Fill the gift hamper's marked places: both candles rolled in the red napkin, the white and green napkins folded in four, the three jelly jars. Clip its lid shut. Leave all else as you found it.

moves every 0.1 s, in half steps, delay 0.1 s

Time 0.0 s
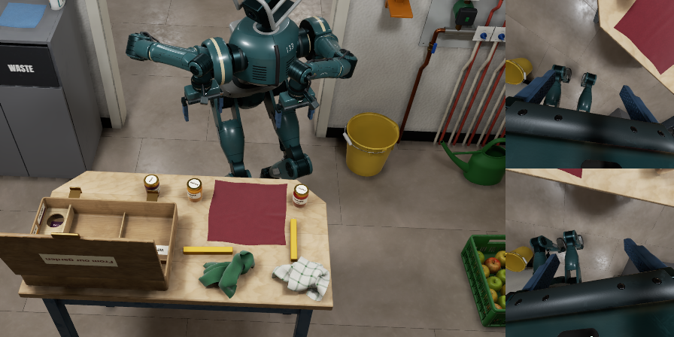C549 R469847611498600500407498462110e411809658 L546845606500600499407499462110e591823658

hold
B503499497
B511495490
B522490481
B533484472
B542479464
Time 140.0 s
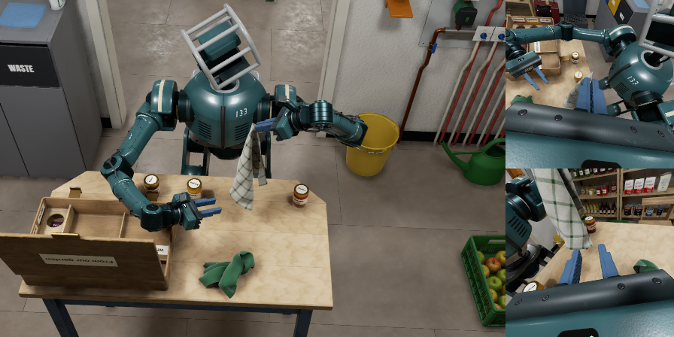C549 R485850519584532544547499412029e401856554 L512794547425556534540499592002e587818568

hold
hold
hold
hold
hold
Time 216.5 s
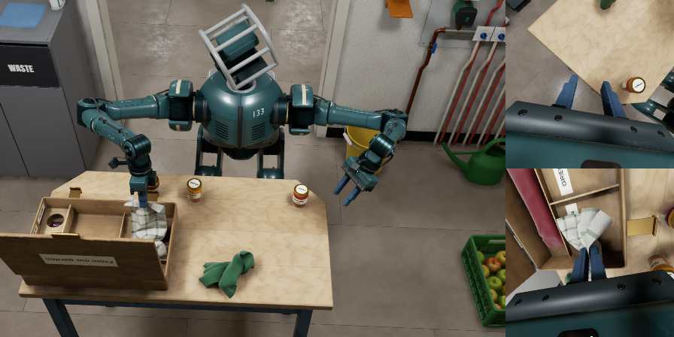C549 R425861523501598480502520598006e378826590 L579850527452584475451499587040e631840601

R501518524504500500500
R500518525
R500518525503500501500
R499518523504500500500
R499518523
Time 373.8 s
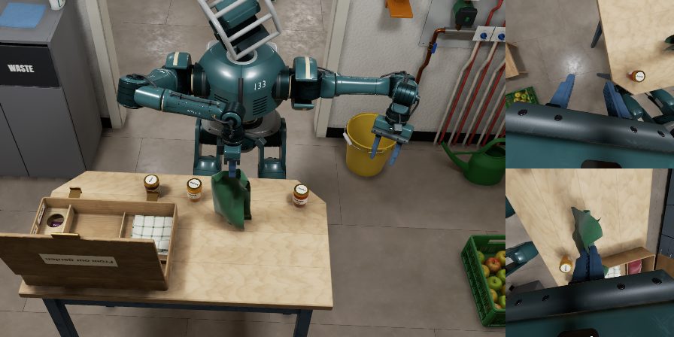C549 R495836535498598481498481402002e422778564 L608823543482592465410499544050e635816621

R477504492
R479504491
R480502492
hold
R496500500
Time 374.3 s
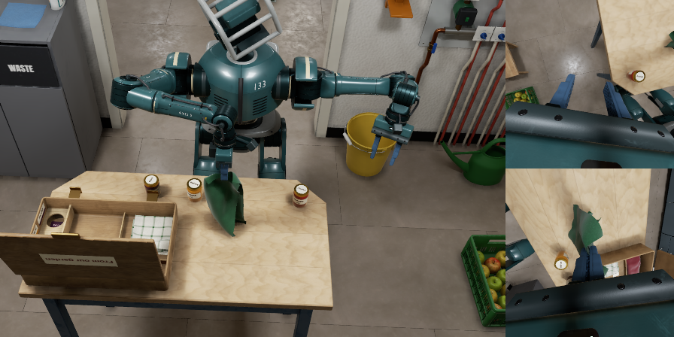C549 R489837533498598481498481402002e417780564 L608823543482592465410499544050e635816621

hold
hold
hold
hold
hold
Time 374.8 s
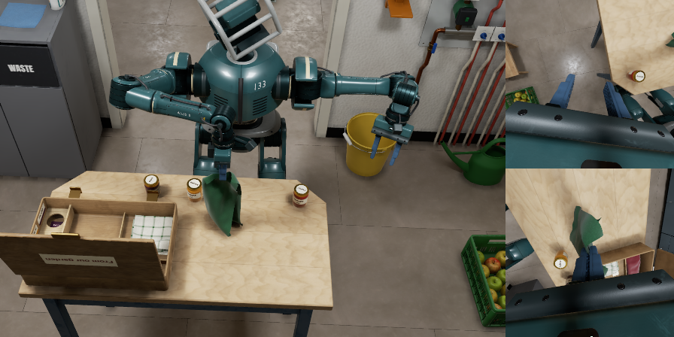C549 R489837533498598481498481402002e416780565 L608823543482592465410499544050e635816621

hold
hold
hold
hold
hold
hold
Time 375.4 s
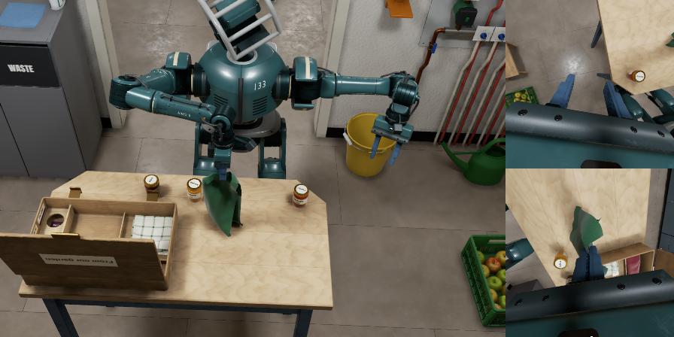C549 R489837533498598481498481402002e416780565 L608823543482592465410499544050e635816621

R499508485497500499500
R498516467496500500500e504504495
R497518461494500501500
R497516461493500499500
R496518463493500499500
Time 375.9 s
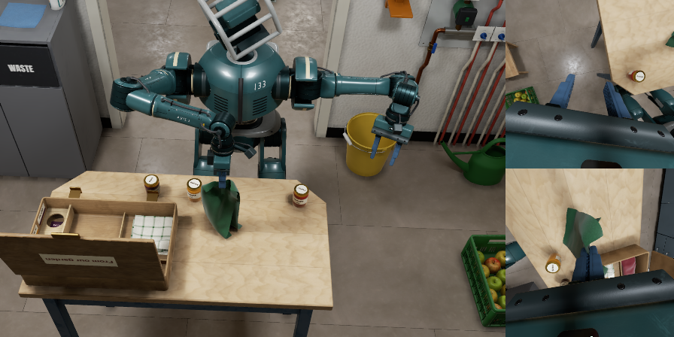C549 R488840526498597477498477403002e417781563 L608823543482592465410499544050e635816621

R494518463493500499500
R497518465493500499500
R497520470494500501500
R497520472492500502500
R496518471491500500500
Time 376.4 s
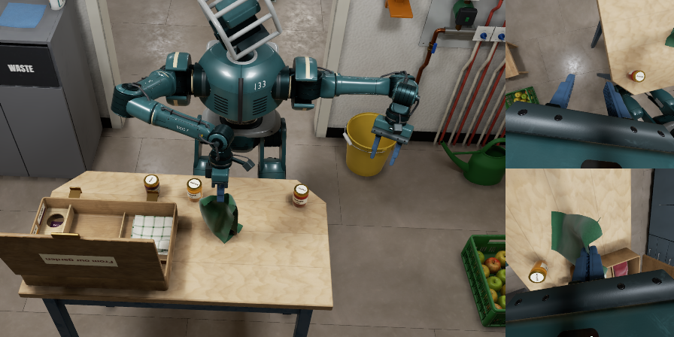C549 R487846516498596471498471404002e418785561 L608823543482592465410499544050e635816621

R496518471493500499500
R498518471493500499500e504506495
R499520473493500499500e505504497
R498520474493500499500
R495520473494500501500
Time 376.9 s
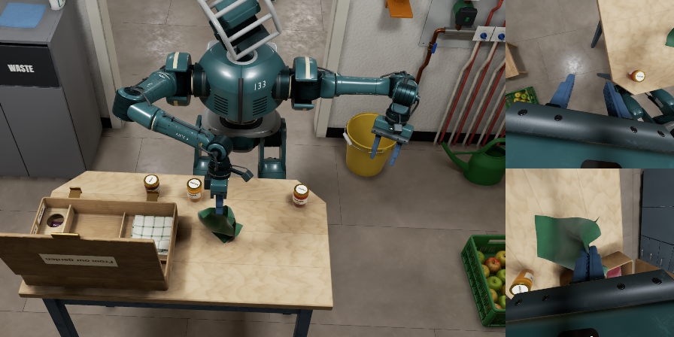C549 R487851509498594465498465406002e419787560 L608823543482592465410499544050e635816621

R497520472494500501500
R498520474494500501500
R499520473493498499500
R498520471493500499500
R497522472494500501500
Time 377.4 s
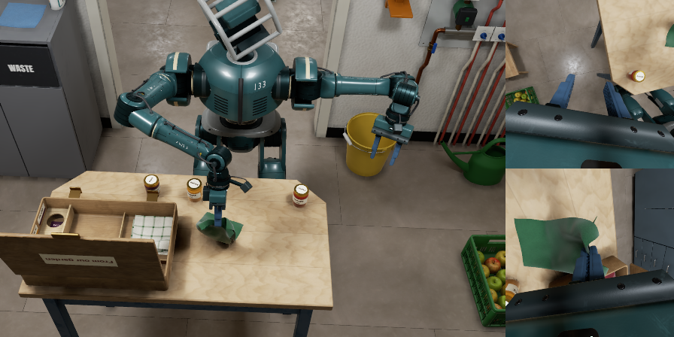C549 R486856502498592460498460408002e420790558 L608823543482592465410499544050e635816621

R497522472494500501500
R496520471493500499500
R497516468
R498510462496500500500
R499508460493500499500e514508492
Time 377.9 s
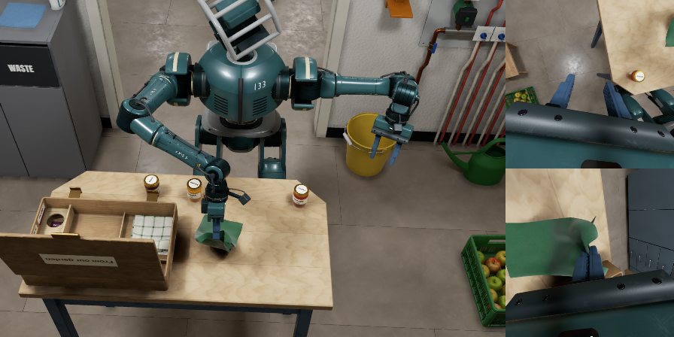C549 R485861493498590456498456410002e421794556 L608823543482592465410499544050e635816621

R499508460491500500500e513504495
R495508462494500501500
R495508462494500501500
R497506461493500499500
R496504463493500499500
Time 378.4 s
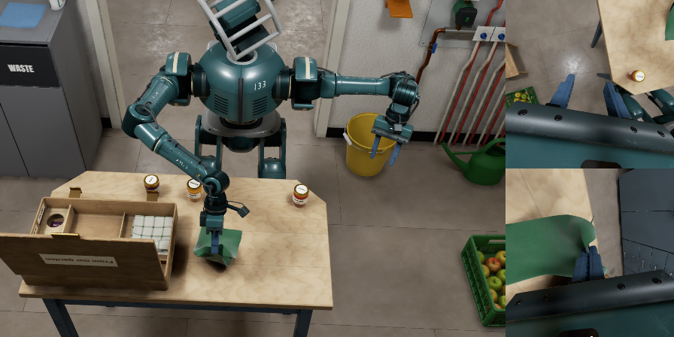C549 R484864482498587450498450413002e425797554 L608823543482592465410499544050e635816621

R498502479
R501502493
hold
hold
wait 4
R502510504503500501500
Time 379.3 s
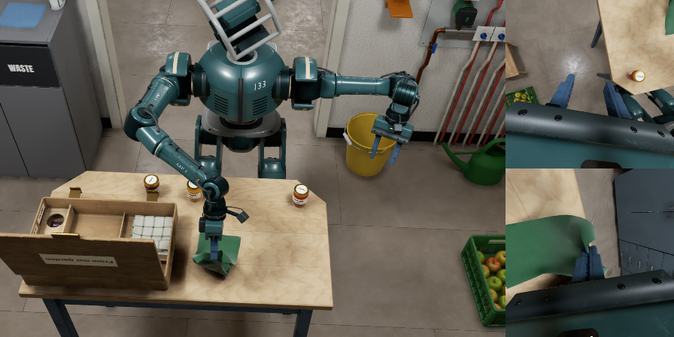C549 R484864478498586448498448414002e427799553 L608823543482592465410499544050e635816621

R504522507506502499500
R504526507509504500500
R502526508507504501500
R502526508507502501500
R503526510506502499500
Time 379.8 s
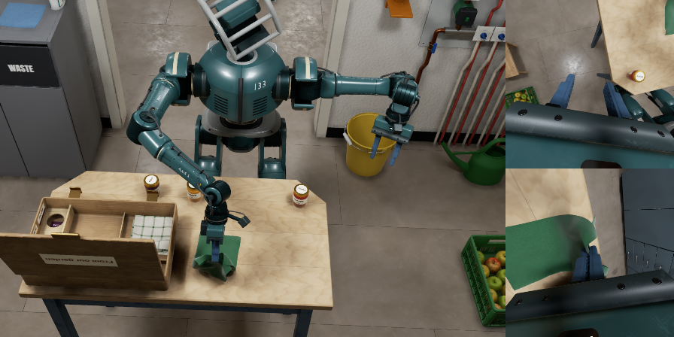C549 R485870480497588453496453412002e428802552 L608823543482592465410499544050e635816621

R505520513
R506516520502502499500e498496501
R503512523
R502512526
R500512525
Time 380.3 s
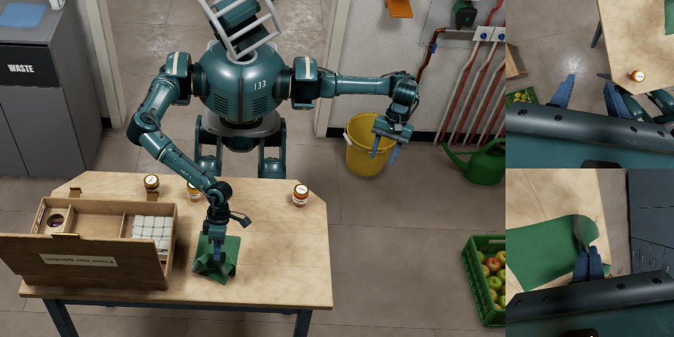C549 R486875485497590456495456410002e428803552 L608823543482592465410499544050e635815621

R499512523
R501512522500502500500
R503512523
R504510525498500501500
R502510526494500501500
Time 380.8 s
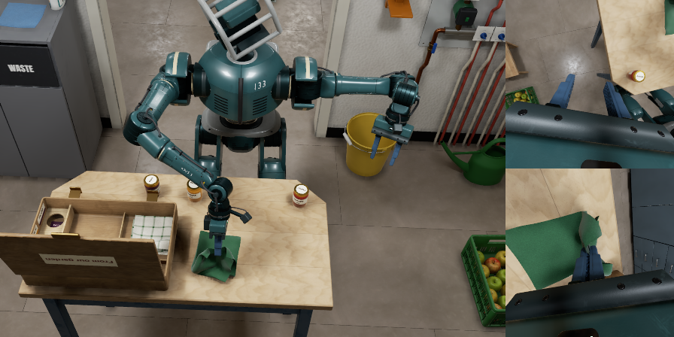C549 R486878492496590456494456411002e426803552 L608823543482592465410499544050e635815621

R502510526492500502500
R502510526491500500500e497488504
R502508526491500500500
R503508528494500501500
R503510530494500501500
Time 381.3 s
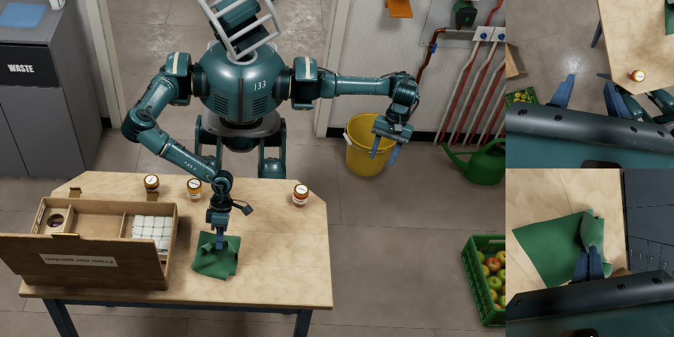C549 R487881499496586449494449414002e425801553 L608823543482592465410499544050e635816621

R503512530491500500500
R502512526491500500500
R501514524494500501500
R501516524494500501500
R503516523494500501500
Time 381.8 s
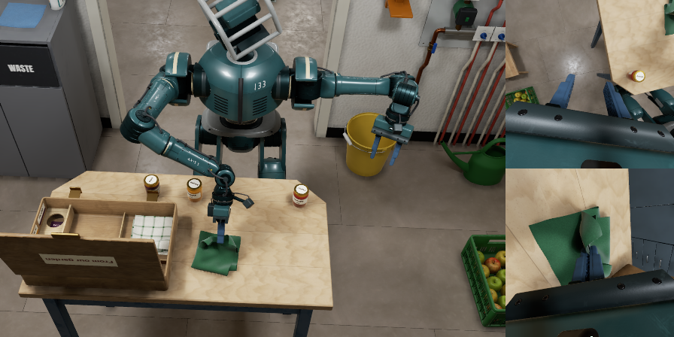C549 R487884506495582443495443418002e424801553 L608823543482592465410499544050e635816621

R503514523494500501500
R502512526493500499500
R502512526493500499500
R502510521494500501500
R503506514
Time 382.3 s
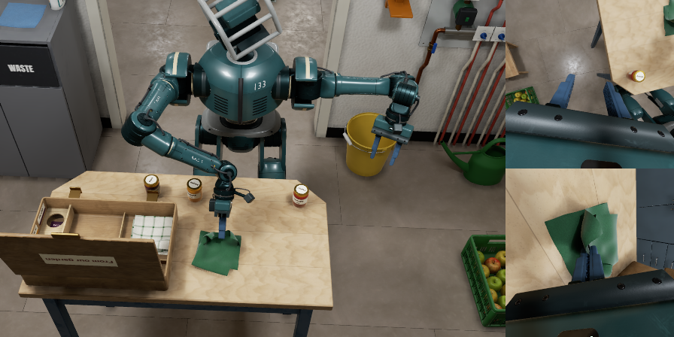C549 R488887513495578438495438422002e425804552 L608823543482592465410499544050e635816621

R501504506498500501500
hold
hold
hold
R500500500497500499500
R497506504491502500500e508498498
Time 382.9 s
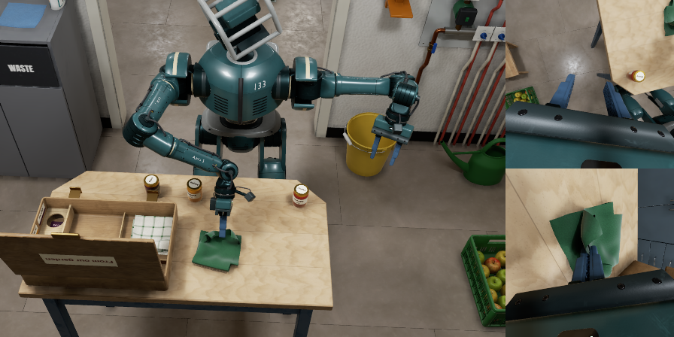C549 R488888514495577437495437423002e426804552 L608823543482592465410499544050e635816621

R496512509483502502500
R498514510479500502500
R499514507480500501515
R499506503488500499505
R498500501
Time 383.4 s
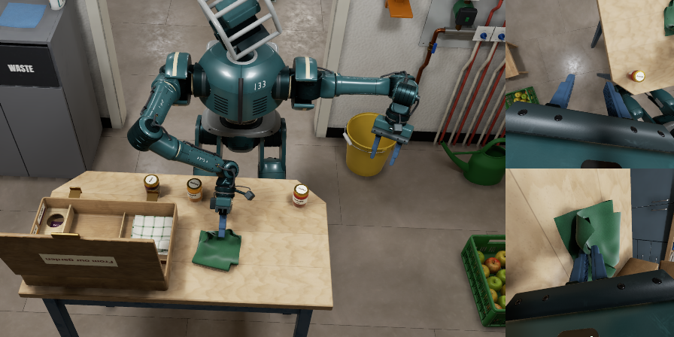C549 R488891516494567426495426433006e430808551 L608823543482592465410499544050e635816621

R497496499500500500504
R499496498500500500510
R501494497
R504494498500500500505
R502494499
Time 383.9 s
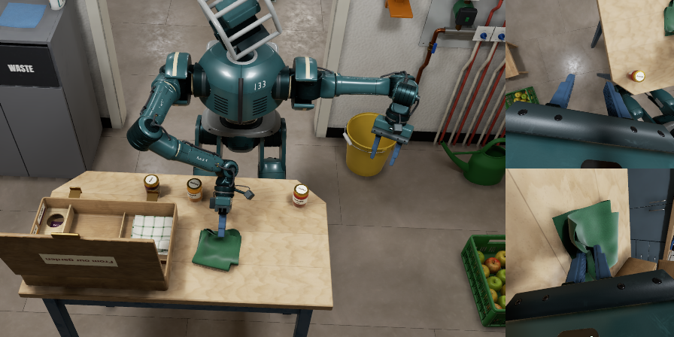C549 R488890515494567426495425434019e429807551 L608823543482592465410499544050e635816621

R500494500
R498492510
R500490521
R502488526
R503486523501500502504
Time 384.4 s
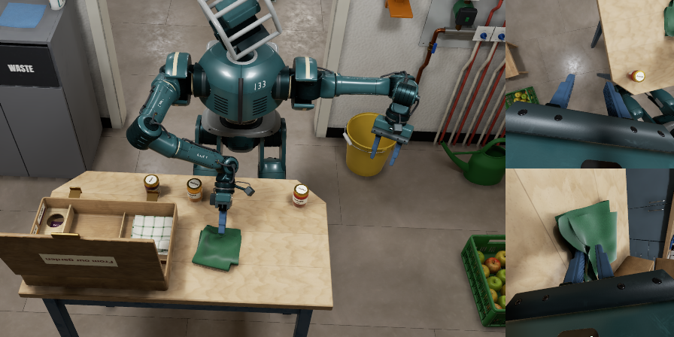C549 R488888518494567426495426433020e429806551 L608823543482592465410499544050e635816621

R504482520507500501500
R502476517512500498500
R500472518515500499500
R500472516515500499500
R498482510
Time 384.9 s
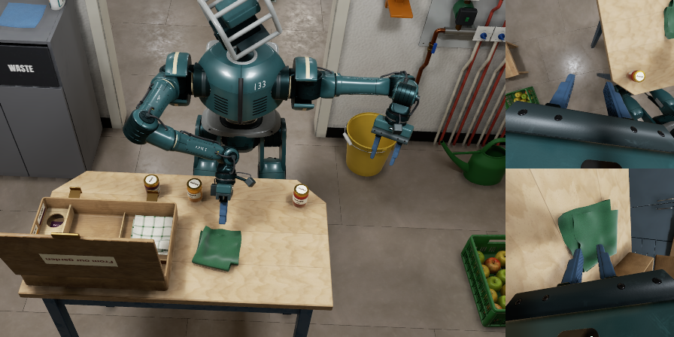C549 R488882524494573432495432427024e427802552 L608823543482592465410499544050e635816621

R499494503504500500505
R500500500
R500500500500500500497
hold
hold
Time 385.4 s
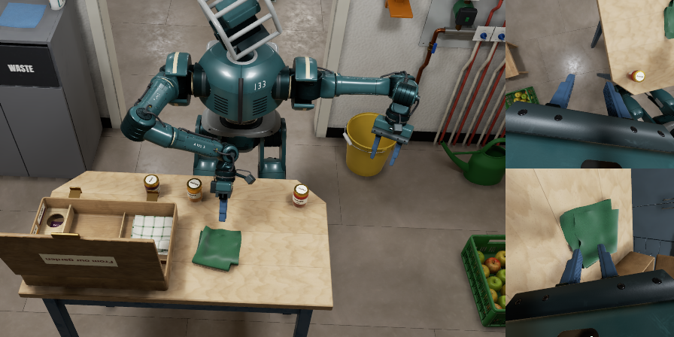C549 R488880525494575434495434425026e425800553 L608823543482592465410499544050e635816621

hold
R498500483512502501505e493490504
R494498467524502499510e481490508
R493496461528502497500e477494508
R494496463528502497504e487498505
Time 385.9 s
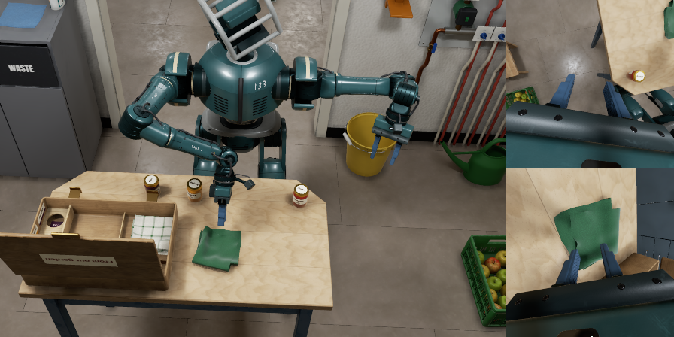C549 R487880520494582444493443418036e423798554 L608823543482592465410499544050e635816621

R495494464528502497500
R494494463529502498505
R491496462530504497500
R492498464528504497505
R492506464527502495500
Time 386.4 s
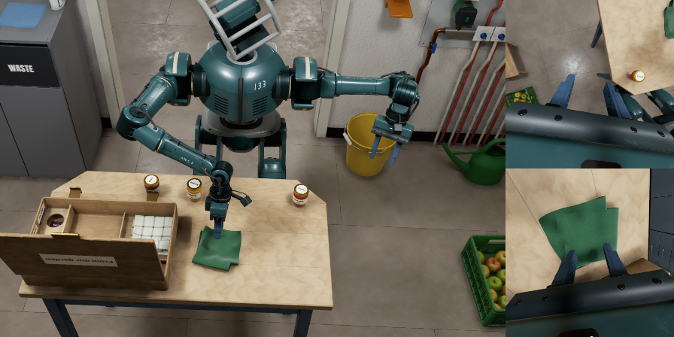C549 R485879510495595468489468406049e421800554 L608823543482592465410499544050e635816621

R489514463525502496505
R491518462526504498500
R492516464526504498505
R495514464523504497500
R493518465523506497500
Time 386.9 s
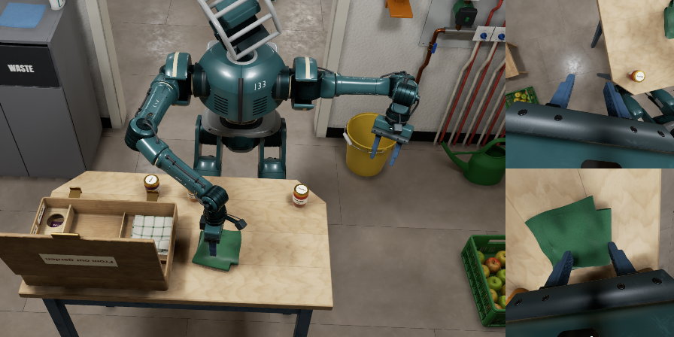C549 R483882500498600493486493401060e426808551 L608823543482592465410499544050e635816621

R497532477517504498500
R498542488e524528494
R498528496500500500500e512510496
hold
R500500500
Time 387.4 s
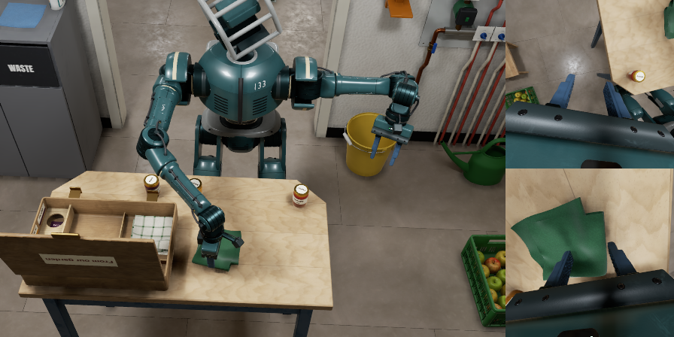C549 R482890496499600503484503401060e434816549 L608823543482592465410499544050e635815621

hold
R499500498500500500505
R500504491500504500500
R501508486500506500500
R500514491500504500497
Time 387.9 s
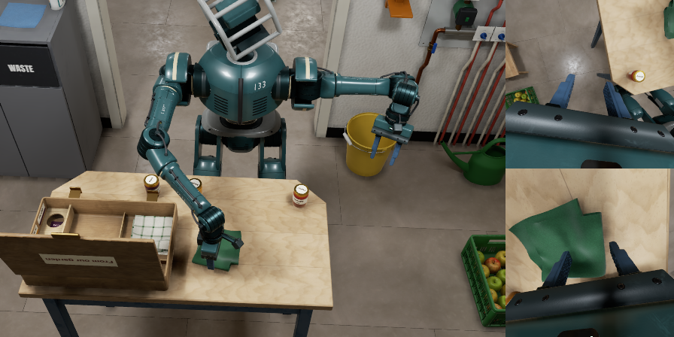C549 R482890495499600503482503402065e435816549 L608823543482592465410499544050e635816621

R499518498
R498522501
R497522499
R499514498
hold
